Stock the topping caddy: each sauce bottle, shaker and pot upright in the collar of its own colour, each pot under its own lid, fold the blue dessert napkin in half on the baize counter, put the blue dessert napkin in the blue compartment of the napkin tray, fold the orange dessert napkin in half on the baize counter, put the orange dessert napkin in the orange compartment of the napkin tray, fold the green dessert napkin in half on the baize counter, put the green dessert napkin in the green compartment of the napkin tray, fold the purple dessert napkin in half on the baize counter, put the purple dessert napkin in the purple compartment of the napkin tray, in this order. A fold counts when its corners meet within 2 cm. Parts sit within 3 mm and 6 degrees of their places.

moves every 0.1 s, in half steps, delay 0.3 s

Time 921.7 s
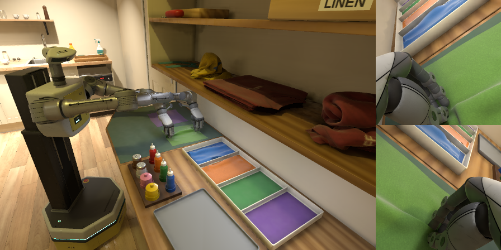C527 R472673543500600499552499415000t518544632i525560634m507560633r489544566e424594492 L516673567500600499446501584000t518452631i525442634m507444633r489456567e422631613

Rt501511496 L496500498t500493497r500499497
Rt501511496r500501497 Lt500492497r500499497
R498502500t501511496i499494498m500496499 L498498500t500493497
Rt501511496 Lt500493497r499499498
Rt501511496r500501499 Lt500493497m499503499
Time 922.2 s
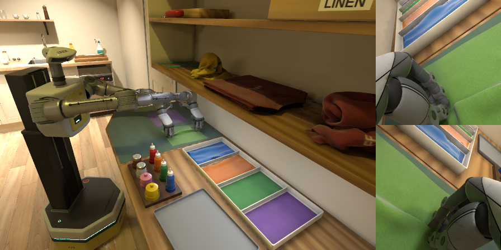C527 R472673543500600499552499415000t518545633i525560634m506559633r489545562e424594492 L516673567500600499446501584000t518452631i525442634m507445632r489455562e422632613

Rt501512496m500496498 L496498498t500493497
Rt501512496 Lt500493497
Rt501512495 Lt500493497
Rt501512495m500495498 Lt500493497
Rt501512495i499493498 Lt500493497
Rt501512496 Lt500493497
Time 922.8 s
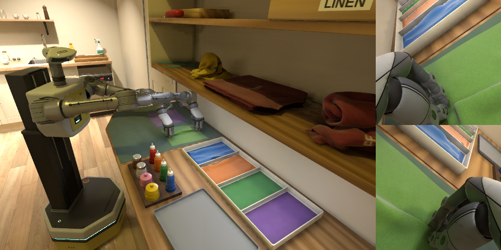C527 R472673543500600499552499415000t518544633i525559635m507559634r489547560e424594492 L516673567499600499446500584000t518452631i525442634m506446633r488454560e422631614

R498498498t501512496 L498494498t500493497
R498494498t501513495 L498492498t500493497
R498488498t501513495 L496486498t500493498
R496480498t501513495m500495498 L496480498t500493498
R496478498t501513495 L496476498t500492497
R498478498t501513495 L496478498t500492497i499506498m500503499
R498500498t501513495 L496502498t499506503i500500501m501497503r501503511
Rt501513495m499495498 Lt499504503i500502501m501500503
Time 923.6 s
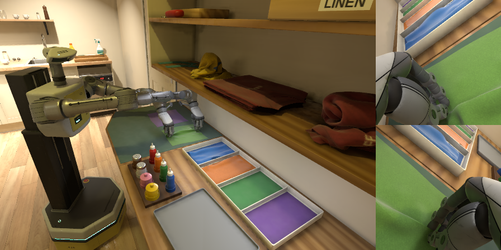C527 R472670543500600499552499415000t518545633i525560635m507558634r489547560e424592491 L516670567499600499446500584000t518451631i525442634m506445633r488454560e422630614

Rt501513495 L498506498i500504501
R498498498t501513495 Lt500499500i500502500m500501500
Rt501513495 Lt501490497i499506498m499505498r500499499
Rt501513495 Lt501486495i498508496m499506496r500500497
Rt501513495 Lt502484494i498507496m499507496r500500497
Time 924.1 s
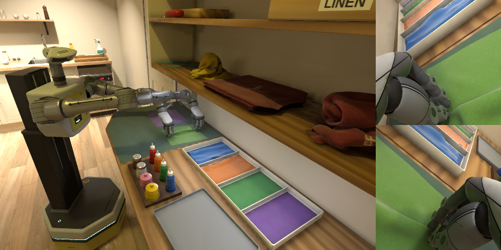C527 R472670543500600499552499415000t518545633i525560635m506558634r489547560e424592491 L517670567499600499446500584000t517456634i526443637m507445636r489457571e422630614

Rt501513495 Lt501486495i499505497m500505497r500500497
Rt501513495 Lt501485495i498505497r500500497
Rt501513495 Lt501485495r500500497
Rt501513495 Lt501488496i499504498m500503499r500500497
Rt501513495 Lt501490497i500503498m500501499r500499498
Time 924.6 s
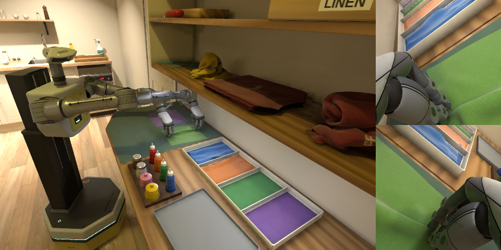C527 R472670543500600499552499415000t518545633i525560635m506558634r489547560e424592491 L517670567499600499446500584000t518455634i525447635m507448634r489456567e422630614

Rt501513495 Lt501491497m499501499
Rt501513495 Lt501493498i499502499m499501500r500499501
Rt501513495 Lt501493498r500500502
Rt501513495 Lt501491497m500502499
Rt501513495 Lt501492498m500501499
Rt501513495 Lt501492498r500500501
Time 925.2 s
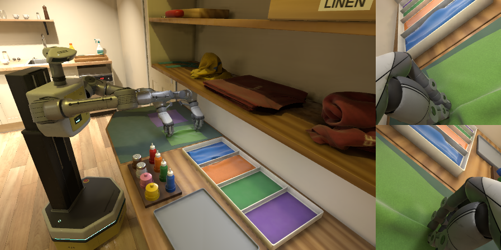C527 R472670543500600499552499415000t518545633i525560635m506558634r489547560e424592491 L517670567499600499446500584000t517456635i525447635m506447635r489456565e422630614

Rt501513495 Lt501491497
Rt501513495 Lt501494498i500501499m501500500r500500501
Rt501513495 Lr500500502
Rt501513495 Lt501493498m500501500
Rt501513495 Lt501494498
Rt501513495 Lm500501499
Rt501513495 Lt501495499r500501501
Rt501513495 Lt501493498m500501499
Rt501513495 Lt501492498
Rt501513495 Lt501495498i500500499m499500500
Rt501513495
Rt501513495 Lt501495498
Rt501513495 Lt501489497i499503499m500503499r500499499
Rt501513495 Lt501487496i499504498m500504498r500499498
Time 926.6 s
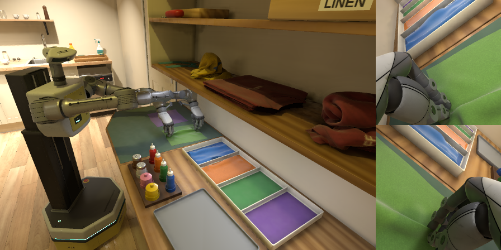C527 R472670543500600499552499415000t518545633i525560635m506558634r489547560e424592491 L517670567499600499446500584000t517456635i526447635m506447635r489457569e422630614

Rt501513495 Lt501489497i499503499m500503499r500500497
Rt501513495 Lt500496498i499500499m500499500r500500498
Rt501513495 Lt500497500i499500500m500499501r500500501
Rt501513495 Lt501495498i499501499m501500500r500500503
Rt501513495 Lt501491497i499503498m500502499r500500501
Rt501513495 Lt500497499i500500499m500499500r500500501
Rt501513495 Lt501493498i500502499m500501499
Rt501513495 Lt501492497m500502499
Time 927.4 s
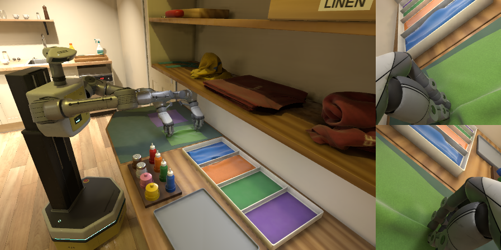C527 R472670543500600499552499415000t518545633i525560635m506558634r489547560e424592491 L517670567499600499446500584000t517455635i525446636m507446635r489456568e422630614

Rt501513495 Lt501492497m500502499
Rt501513495 Lt501493498i499501499m500501500
Rt501513495 Lt501490497i499502499m500502499r500500499
Rt501513495 Lt501490497i499503499r500500498
Rt501513495 Lt501492498i500502499m500501499
Rt501513495
Rt501513495 Lt501494498i499501499r500500501
Rt501513495 Lt500497499i500499500m500499501r500500502
Rt501513495 Lt500496499r500500503
Rt501513495 Lt501493498i500501499m499501500r500500501
Rt501513495 Lt501495499i500500499m500501500
Rt501513495 Lt501496499m500500499r500500501
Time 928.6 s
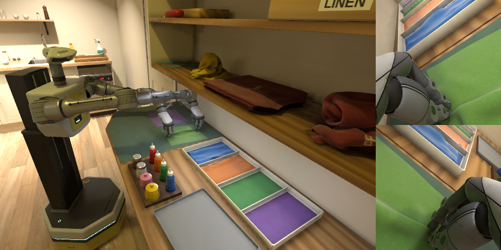C527 R472670543500600499552499415000t518545633i525560635m506558634r489547560e424592491 L517670567499600499446500584000t517456635i525447635m507446635r489456568e422630614

Rt501513495 Lt500497499i500499500m500499500
Rt501513495 Lt500498499
Rt501513495 Lt501495498i500500499m500501500
Rt501513495 Lt501492497i499501499m500502499
Rt501513495 Lt501490497i499502499m500503499r500500498
Rt501513495 Lt501489497i499503499r500500497
Rt501513495 Lt501488496i499503498m500503498r500500497
Rt501513495 Lt501492498i500501499m500501499r500500497
Rt501513495 Lt501495498i500501499m499500500r500500499
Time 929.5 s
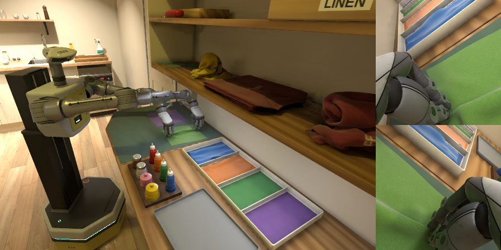C527 R472670543500600499552499415000t518545633i525560635m506558634r489547560e424592491 L517670567499600499446500584000t517456635i525447635m507447635r489456568e422630614

Rt501513495 Lt501493498m500501500r500500501
Rt501513495 Lt501494498m500501500r500500502
Rt501513495 Lt501492498i499501499
Rt501513495 Lt501495499i499500500r500500501
Rt501513495 Lr500500501
Rt501513495 Lt501496499m500499500r500500501
Rt501513495 Lt501497499i500500499r500500502
Rt501513495
Rt501513495 Lt501495498i500501499m500501499
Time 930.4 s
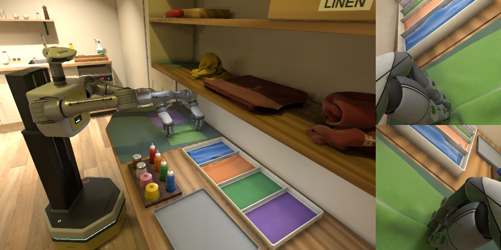C527 R472671543500600499552499415000t518545633i525560635m506558634r489547560e424592491 L517670567499600499446500584000t517456635i525446636m507446635r489456570e422630614

Rt501513495 Lt501493497i500501499m500502499
Rt501513495 Lt501491497i500502499r500500499
Rt501513495 Lt501487496i499504498m499504498r500500497
Rt501513495 Lt502486495m499504498
Rt501513495 Lt501489497i499502499m500502499r500500497
Rt501513495 Lt501491497r500499497
Rt501513495 Lt501490497
Rt501513495 Lt501492498i500501499m500501500r500500499
Rt501513495 Lt501492498r500501501
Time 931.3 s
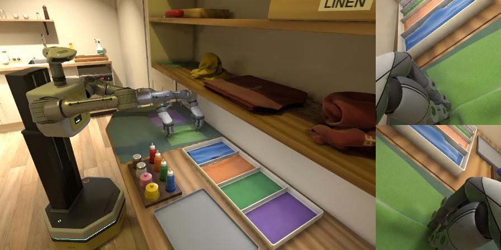C527 R472671543500600499552499415000t518545633i525560635m506558634r489547560e424592491 L517670567499600499446500584000t517455635i525447635m507447634r489456567e422630614

Rt501513495 Lt501494498i500500499m499500500r500501502
Rt501513495 Lt500498499i500498500m500498501r500501503
Rt501513495 Lr500500504
Rt501513495 Lt501493498i500501500m500501500
Rt501513495 Lt501490497i499502499m500503499r500499500
Rt501513495i499493497 Lt501490497r500500498
Rt501513495 Lt501493498i499503499m500502499
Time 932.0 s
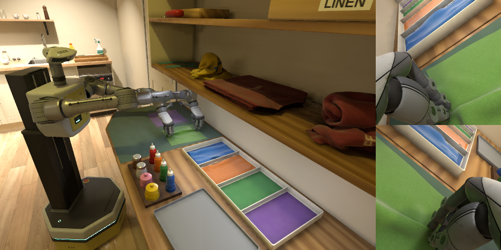C527 R472671543500600499552499415000t518545633i525560635m506558634r489547560e424592491 L517670567499600499446500584000t517457635i525447635m507445635r489456569e422630614

Rt501513495 Lt501492497i499504498
Rt501513495i498493498 Lt501493498i499504498
Rt501513495 Lt501494498
Rt501513495 Lt501490497i498505498m499504498r500499499
Rt501513495 Lt501490497r500499498
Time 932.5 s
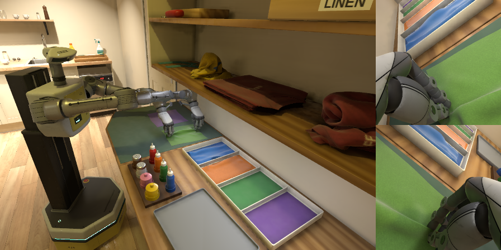C527 R472671543500600499552499415000t518545633i526559635m506558634r489547560e424592491 L517670567499600499446500584000t518454634i526445636m507446635r489456568e422630614

Rt501513495 Lt501490497i499506498r500499497
Rt501514495 Lt501491497i499506498m500503498
Rt501514495 L496496500t500495498i499503499m500500499r500500499
Rt501514495m500495498 L496494500t498508500i500492501m501489501r500501503
Rt501514495i499492497 L496490500t497516500i500482500m501478501r500501506
Rt501514495 L494486500t496522500i500482500m500481501r500501506
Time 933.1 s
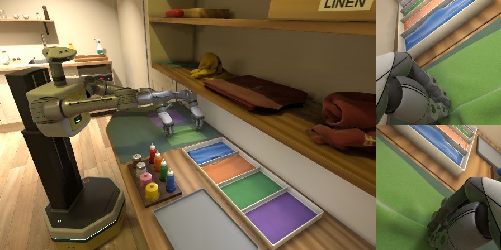C527 R472671543500600499552499415000t518545633i525560635m506558634r489547560e424592491 L516670567499600499446500584000t518453634i526444636m506446635r489455565e422630614

Rt501514495 L494486500t497518500i499486499m500485500
Rt501514495m500494497 L496486500i499492499
Rt501514494 L496484500
Rt501514494 L496482500i500498500
Rt501514494 L494484500
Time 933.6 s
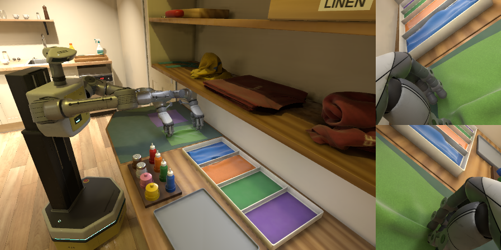C527 R471670543500600499552499415000t518545633i526560635m507558634r489547560e424592491 L516668568499600499446500584036t514476634i525423635m507422636r489456571e422629615

Rt501514495 L494486500
Rt501514495 L494492500
Rt501514495 L496494500
Rt501514495
Rt501514494 L498496498
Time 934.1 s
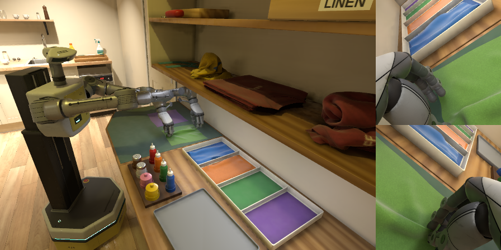C527 R471670543500600499552499415000t518545633i526560635m507558634r489547560e424592491 L516665568500600499446500584040t514477634i525421635m507421636r489456571e422628616

Rt501514494
Rt501514494 L496496498
Rt501514495
Rt501514495
Rt501514495
Rt501514494 L496500498t500503500i500497500m500497500
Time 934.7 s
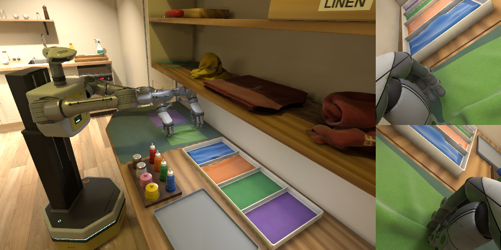C527 R472671543500600499552499415000t518545633i526560635m507558634r489547560e424592491 L516664568499600499446500584040t514477634i525421635m507421636r489456571e422628616

Rt501514494 L494502500t499507500i500493500m500493500
Rt501514494 L492506503t498510500i500490500m500491500
Rt501514495 L490508505t498511500i500489500m500490500
Rt501514495 L490512505m500493500
Rt501514495 L490514503502500498500
Rt501514495 L492516503
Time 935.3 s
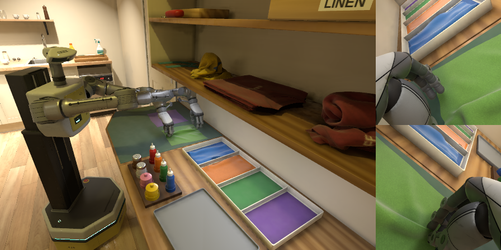C527 R472671543500600499552499415000t518545633i526560635m507558634r489547560e424592491 L515666569499600499446500584059t512487634i525411636m507412636r489456571e421630617

Rt501514494 L494516502m500499500
Rt501514494 L496516502
Rt501514494 L496514498
Rt501514495 L496510498
Rt501514495 L498506498
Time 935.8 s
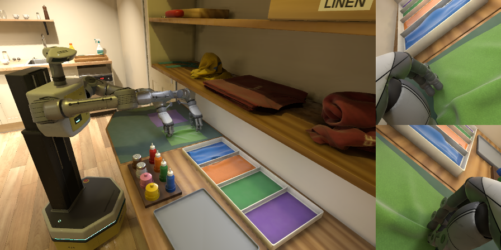C527 R472670543500600499552499415000t518545633i526560635m507558634r489547560e424592491 L514671570500600500446500584067t512491634i525407635m507408636r489456571e420633619

Rt501514495 L498502498
Rt501514495
Rt501514494
Rt501514494
Rt501514494
Rt501514495
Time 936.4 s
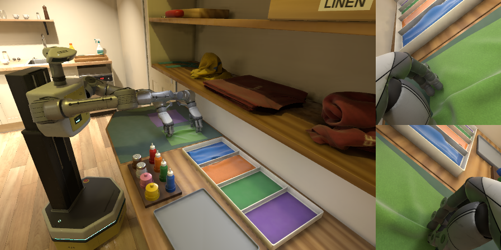C527 R472671543500600499552499415000t518545633i526560635m507558634r489547560e424592491 L514673570500600500446500584067t512491634i525407635m507407636r489456571e420634619

Rt501514495
Rt501514495
Rt501514494 L496498498
Rt501514494 L496500498
Rt501514494 L498502498
Rt501514495 L498502498
Rt501514495 L498504498
Rt501514495
Rt501514495
Rt501514494
Rt501514494
Rt501514494
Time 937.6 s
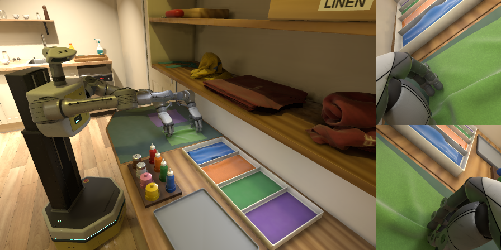C527 R471670543500600499552499415000t518545633i526560635m507558634r489547560e424592491 L514673570501600499447501584067t512491634i525408635m507408635r489456571e420634618

Rt501514495 Lt500501500i500499500m499498500
Rt501514495 Lt499505499i501494500m499494500
Rt501514495 Lt499509499i501490500m499489500
Rt501514495 Lt498512499i501484499m500484500
Rt501514494 L496502498i500484499m500483500
Rt501514494 Li499491499m500485499
Rt501514494 Lt500501500i499501500
Rt501514495 Li500505501
Rt501514495 Li500504501m500498501
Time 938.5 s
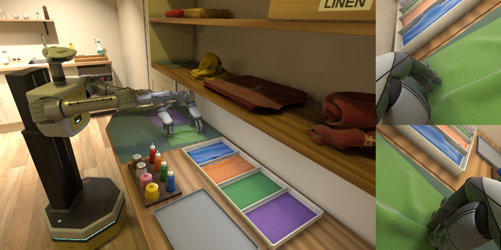C527 R471670543500600499552499415000t518545633i526560635m507558634r489547560e424592491 L514673570501600499446501584096t510503633i526390635m506393635r489456571e419635619

Rt501514495 L498502498i500503501m500500501
Rt501514494 Li500503500m500502501
Rt501514494 Li500503500m500503501
Rt501514494 Lm500504501
Rt501514495 Lm500505501
Rt501514495 Lm500505501
Rt501514495 Li500499500m500506501
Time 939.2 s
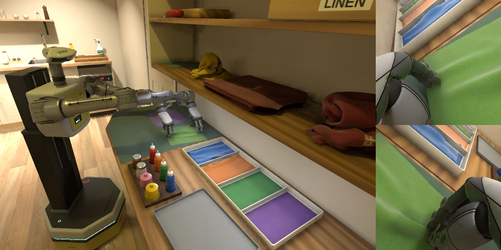C527 R471670543500600499552499415000t518545633i526560635m507558634r489547560e424592491 L514673570501600499446501584095t510504633i526394635m507389635r489456571e419635619

Rt501514495 Lm500507501
Rt501514494 Lm500508501
Rt501514494 Lm500509501
Rt501514494 Lm500509501
Rt501514495 Lm500509501
Rt501514495 L496502498
Rt501514495 L498498498
Rt501514495 L498492498502498504500
Rt501514494 L498486496m500505500
Rt501514494 L498482494m500501500
Rt501514494 L500484494500500502500m500496499
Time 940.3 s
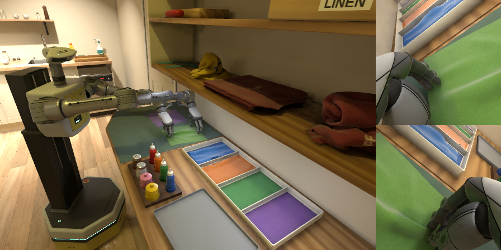C527 R471671543500600499552499415000t518545633i526560635m507558634r489547560e424592491 L514673570501600499446501584092t510504633i526394635m507397636r489456571e420634618

Rt501514495 Lm500494499
Rt501514495 L498494496
Rt501514495 Lm500498500
Rt501514494
Rt501514494
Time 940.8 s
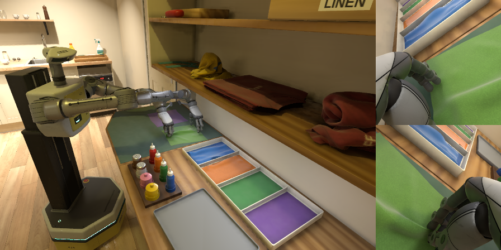C527 R471670543500600499552499415000t518545633i526560635m507558634r489547560e424592491 L514670569498600499446500584092t510504633i526394635m507396635r489456571e421632617

Rt501514494 Lt501495500i500504500m500504500
Rt501514495 Lt501492500i500507500m500507500
Rt501514495 L500496496t502489500i500510500m500510500
Rt501514495 L500496494t502489500i500510500m500511500
Rt501514495 L501494492t502489500i500510500m500511500
Rt501514494 L501496492500500498500t502489501i500511500m500511500
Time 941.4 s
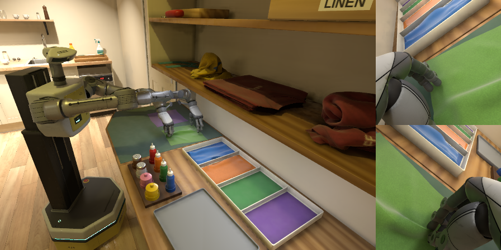C527 R471670543500600499552499415000t518545633i526560635m507558634r489547560e424592491 L514670569498600499446500584078t511496633i526401635m507401635r489456571e421632617

Rt501514494 L501494492t502489501i500511500m500511500
Rt501514494 L501496492t500498500i500501500m500501500
Rt501514495 L501494492t501488498i500506499m500506499r500500498
Rt501514495 L499496492t500501500i500502500m500502500r500500501
Rt501514495 L500494494500502498500t500499500i500505500m500504500r500500501
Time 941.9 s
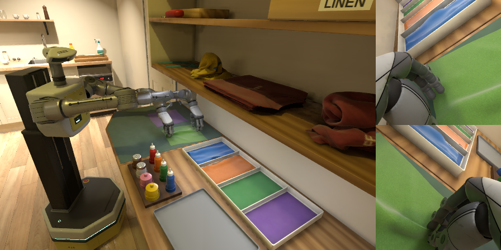C527 R472670543500600499552499415000t518545633i526560635m507558634r489547560e424592491 L516669567499600499446500584047t513480634i526416635m507417635r489456571e422631615

Rt501514495 L500496494t500491499i499505500m500505499r500500499
Rt501514494 Lt500501500i500501500m500500501r499500500
Rt501514494 Lt500496500i500502500m500502500r500500499
Rt501514494 Lt499505501i501498500m500498501r500500501
Rt501514495
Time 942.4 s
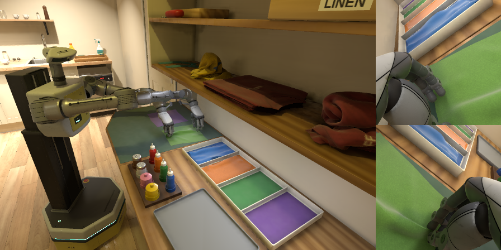C527 R472670543500600499552499415000t518545633i526560635m507558634r489547560e424592491 L516669566500600499447501584035t515473633i525422635m507422635r489456570e422630613

Rt501514495 Li500499500m500499500
Rt501514495
Rt501514494 Lt500501500
Rt501514494
Rt501514494 L498498494
Rt501514495 L499500492500502500500
Rt501514495 L499504488500504500500
Rt501514495 L499508488500504500500
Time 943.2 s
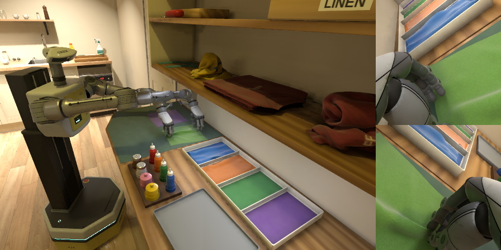C527 R471670543500600499552499415000t518545633i526560635m507558634r489547560e424592491 L516669566500600499446501584041t514478634i526421635m507420635r489456571e422630613

Rt501514495 L499512490
Rt501514494 L498510494
Rt501514494 L498506494
Rt501514494 L496502496
Rt501514495
